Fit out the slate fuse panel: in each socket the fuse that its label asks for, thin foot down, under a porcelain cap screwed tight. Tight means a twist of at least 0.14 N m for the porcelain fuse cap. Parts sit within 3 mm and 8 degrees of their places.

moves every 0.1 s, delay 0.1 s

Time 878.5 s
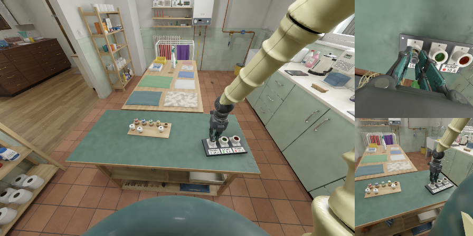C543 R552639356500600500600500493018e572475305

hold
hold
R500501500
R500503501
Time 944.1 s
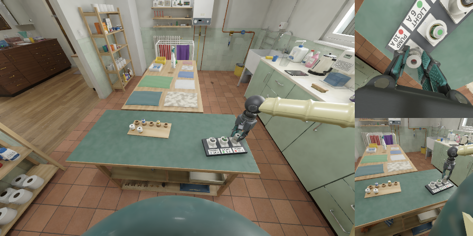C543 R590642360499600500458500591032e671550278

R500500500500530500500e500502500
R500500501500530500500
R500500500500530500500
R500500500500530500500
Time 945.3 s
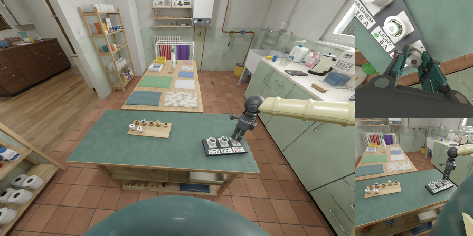C543 R589642360500600500569500572032e670548279

R500500500500525500500
R500500500500530500500e500500500
R499501500500530500500
R499500500500530500500
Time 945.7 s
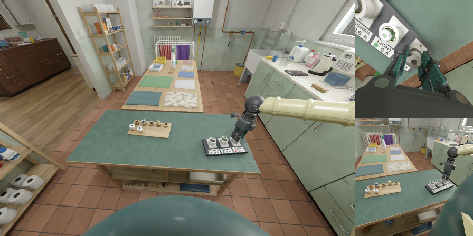C543 R590642360500600500588500548032e670548278

R499500500500530500500e499500501
R499500500500530500500
R499500500500530500500
R499500500500530500500e499499501
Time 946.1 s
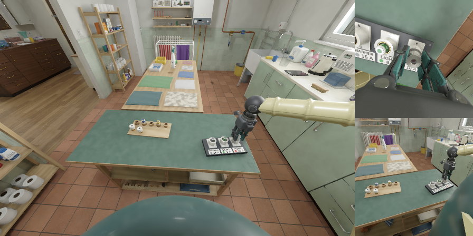C543 R589642360500600500600500503031e670547279

R499500501500530500500
R499500501500530500500
R499501501500528500500e499499501
R499501501500518500500
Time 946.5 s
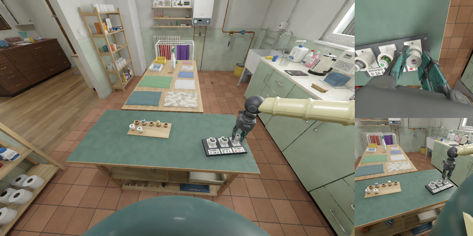C543 R589642360500600500591500458031e669546279

hold
hold
R499501501500512500500
R499501501500525500500e500498500
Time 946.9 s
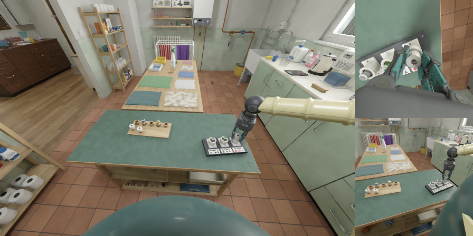C543 R589642360500600500583500444032e669546279

R499501501500530500500
R500501501500530500500e500500500
R500501501500530500500
R500501501501530500500
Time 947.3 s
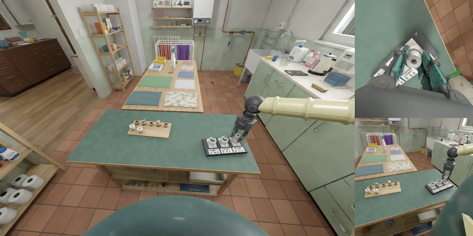C543 R589642360500600500553500415032e669545279

R500501501501530499500e500498500
R500501501500530500500
R500501501500530500500e500501501
R500501501500530500500
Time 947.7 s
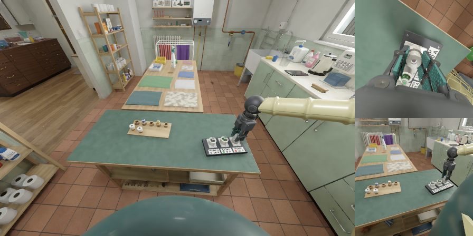C543 R589642360500600500509500400032e669544279

R500500501500531500500
R500500500500528500500
R500500500500517500500
hold
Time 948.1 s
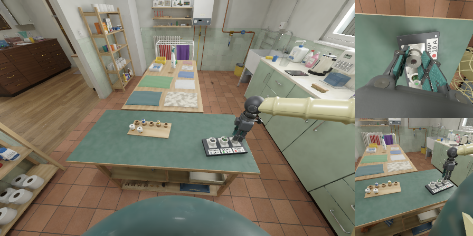C543 R589643360500600500465500406032e668543279

hold
R499500500500500500513
hold
hold
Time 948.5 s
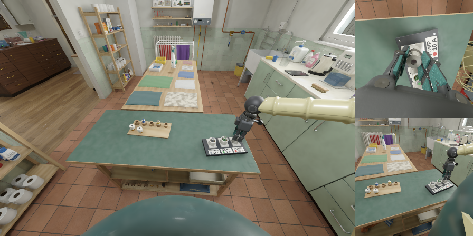C543 R589643360500600500460500408032e668543279

hold
R500500500500497500500e501502499
R500500501500481500500e501504500
R499499501500463500500
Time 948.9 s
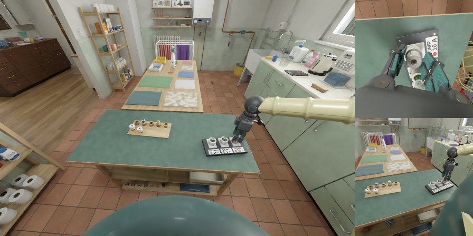C543 R589643360500600500462500408045e668543279

R499499500500455499500e501502500
R499499500500455499500
R500500500500456500500e502505499
R500500500500455500500
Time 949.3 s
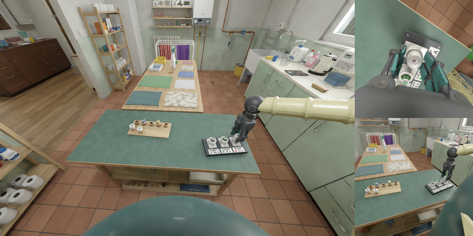C543 R589642360500600500523500403045e668544280

R500500499500454500500e502505499
R499500500500455500500
R499500500500455500500
R499500500500455500500e501505500
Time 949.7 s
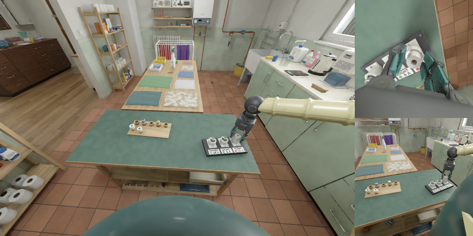C543 R589643360500600500580500440045e669546279

R500499499500455500500
R500500499500455500500
R499499500500455500500e501501499
R499499501500455500500
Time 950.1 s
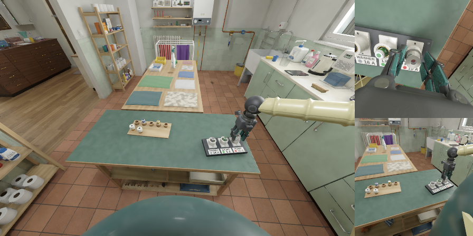C543 R589643360500600500600500505045e669547279

R500499501500455500500e501505500
R500500500500455500500
R500500499500455500500
R499499500500458500500e501501499
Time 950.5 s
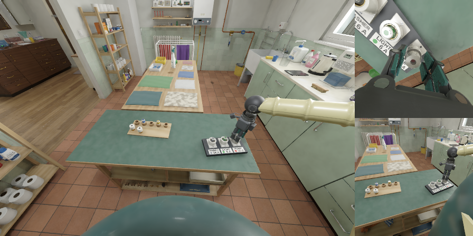C543 R590642360500600500573500568045e670548279

R499499500500474500500
hold
hold
hold
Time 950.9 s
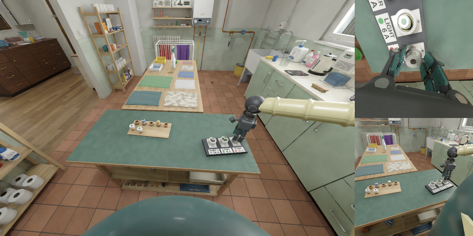C543 R590642360500600500540500592045e670548278

R499499500500500500485
hold
hold
R500500501
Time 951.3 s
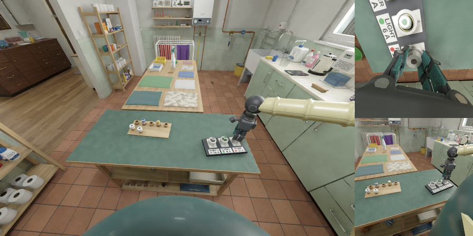C543 R590642360500600499540501592032e670548278

hold
R500500501501500499497
hold
hold
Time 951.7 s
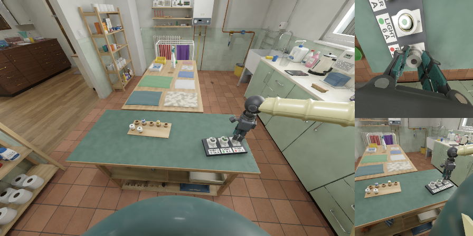C543 R590642360500600500540500592032e670548279

R500500501500509500500
R500500500500518500500
R500500500501522500500e501503499
R500501500500522500500
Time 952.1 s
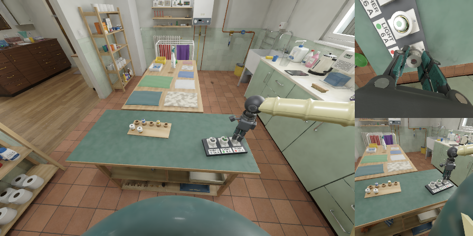C543 R590642360500600500556500583032e670548279

R500501500500521500500
R500501500500522500500
R499501500500522500500
R499500500500520499500
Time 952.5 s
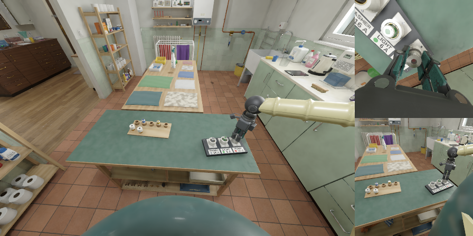C543 R590642360499600500580500560032e670548278

R499500500500512499500
R499500500500504500500
hold
hold
